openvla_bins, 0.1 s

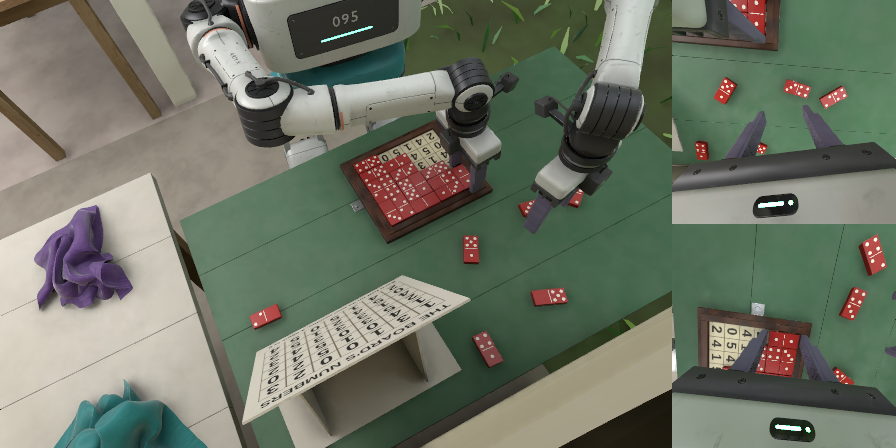R 259 -102 889, 24 40 88, 43 77 -47, 61. L 373 -21 786, 12 47 88, 77 -60 21, 69. Base. Camera 1574, -12 -47 -88

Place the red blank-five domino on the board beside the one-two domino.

127 126 124 128 128 128 138 128 131 126 127 130 131 138 128 128 128
